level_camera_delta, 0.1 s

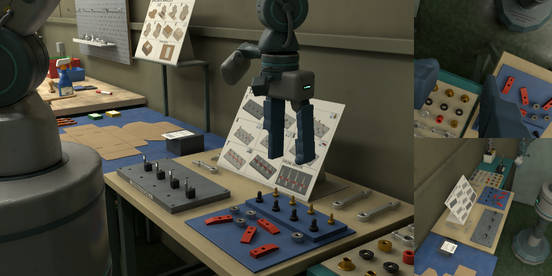R 121 265 809, 0 100 0, -63 0 78, 51. Base. Camera 560, -1 28 96, 100 3 0

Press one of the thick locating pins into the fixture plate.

R500499541500501500476 B500500500
